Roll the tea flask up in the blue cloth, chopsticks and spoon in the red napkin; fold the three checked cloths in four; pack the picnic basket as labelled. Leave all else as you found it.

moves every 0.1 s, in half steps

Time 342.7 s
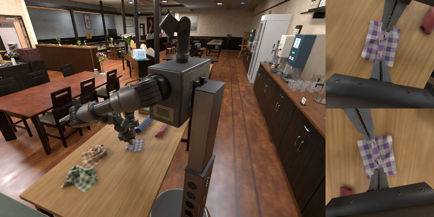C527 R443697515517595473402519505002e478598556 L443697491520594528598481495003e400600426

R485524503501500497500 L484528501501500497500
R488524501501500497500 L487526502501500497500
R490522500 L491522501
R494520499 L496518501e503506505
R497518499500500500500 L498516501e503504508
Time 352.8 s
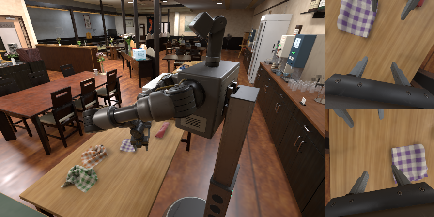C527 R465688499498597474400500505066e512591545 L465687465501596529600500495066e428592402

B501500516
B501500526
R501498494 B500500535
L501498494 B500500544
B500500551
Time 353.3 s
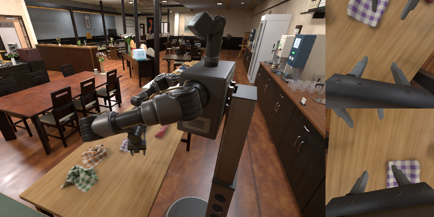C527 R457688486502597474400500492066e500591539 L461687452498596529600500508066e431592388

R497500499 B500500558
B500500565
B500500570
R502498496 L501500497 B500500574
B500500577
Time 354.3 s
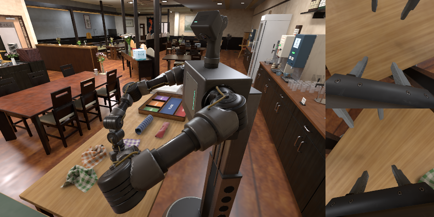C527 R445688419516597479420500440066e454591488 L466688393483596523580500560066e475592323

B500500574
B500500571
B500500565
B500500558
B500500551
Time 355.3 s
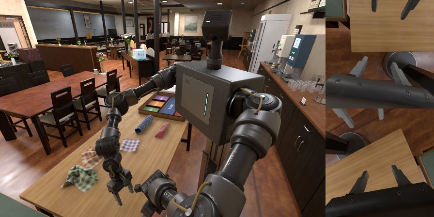C527 R457688378522597486445500417066e441591442 L486688361476596516555500583066e521592297

B506500495
B517500483
B530499471
B541498460
R490506500 L490504500 B550498452
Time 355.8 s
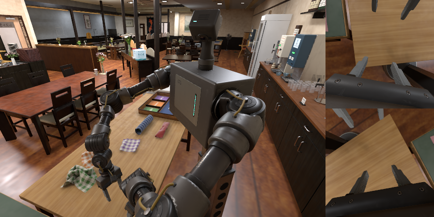C527 R439688384520597484437500422066e432591448 L466687364477596518563500578066e500592297

B556497446
R499500503 B560497441
R501498504 B561497441
B559497444
L498500501 B552497449
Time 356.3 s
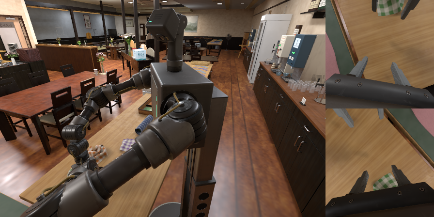C527 R401688402516597480422500438066e408591465 L423688376482596523578500562066e443592303

B544498457
B534499468
L509496499 B522499480
R508496497 B509499491
R507496496
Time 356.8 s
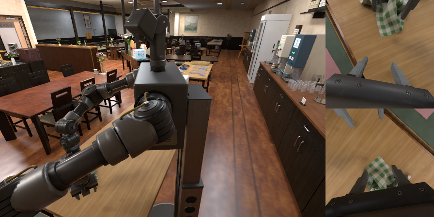C527 R387688411515596478417500445066e398591476 L407688384484596524583500555066e415592311

hold
hold
hold
L496502501
hold
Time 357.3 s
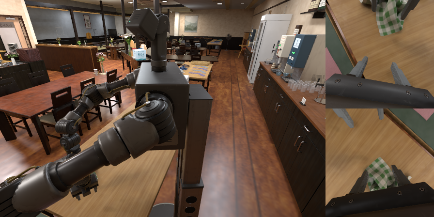C527 R387688411515597478417500445066e398591476 L407688384484596524583500555066e416592311

hold
hold
B500500505
B500500519
B500500536
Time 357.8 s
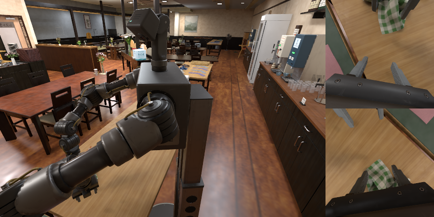C527 R388688407515596478419500442066e397591473 L408688380483596523581500558066e418592309

R501500494 B500500545
L503500493 B500500541
B500500525
hold
R497500509 L497498509
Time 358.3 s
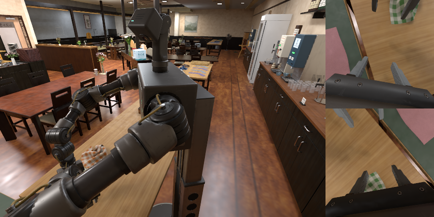C527 R390688394517597481425500434066e392591460 L413688369481596522575500566066e431592298

hold
hold
hold
hold
hold
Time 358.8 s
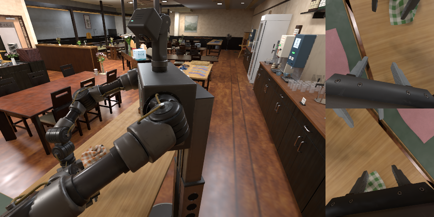C527 R390688394517597480425500434066e392591460 L413688370481596522575500566066e430592299

hold
hold
hold
R487502506503496505493 L493504512500496500493
R473504514507490510485 L485508527500492500486
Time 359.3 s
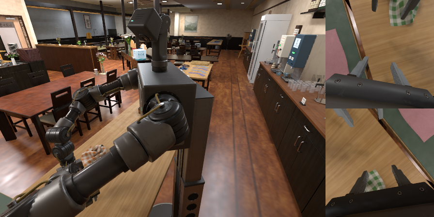C527 R389688395516597481425500433066e392591460 L412688371481596522575500567064e430592300

R454506524510482515500 L474514547499488503500
R441510530515478519478 L464518561499486503494
R434512535516476520500 L460520569498484501500
R435510532517476522471 L457518565497482502493e473518581
R433510533516476523500 L460520566498482504500e477518583
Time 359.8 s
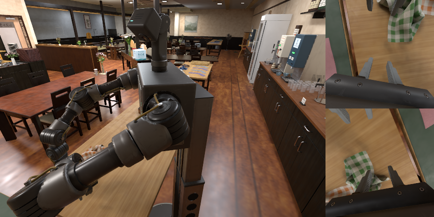C527 R372691403501600496441497419039e392587453 L402693387476596517564502577039e424598317

R435510532516476523483 L462520565498482504493e482520580
R433510536517476522500 L462520565499482503500e488522578
R435508532516476520500 L462516562499482503500e491518576
R445506525512480518500e508512490 L469514550499486503500
R462504519509486513500e504516499 L477510537499490503500
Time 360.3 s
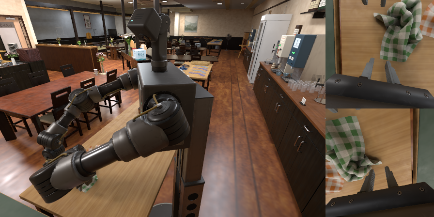C527 R356693411483598507459499409029e394588448 L392697402472595513552504585032e420603336

R481502511506494508500e502510503 L488504518
R493500504e501504502
hold
R502500499500500500500
hold
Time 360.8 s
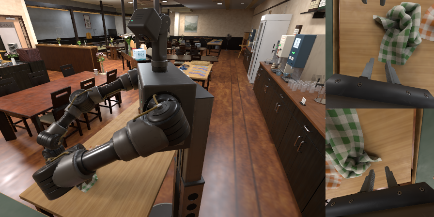C527 R355693412481598508461500408029e394589448 L391698403471595512551504586032e420603339

R500510500 L499508503
R503526501 L495522506
R506538498 L491532511
R508542497 L490534514
R507536496 L493528512
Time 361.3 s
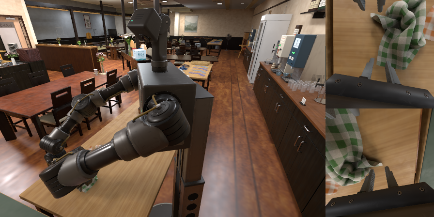C527 R356701411481598508460500408029e397594445 L390704406472595512551504586032e421607343

R504526499 L499520506
R500516500e512524497 L501510502
R500516500 L502508499
R500516500 L500508500
R501516497 L500508500
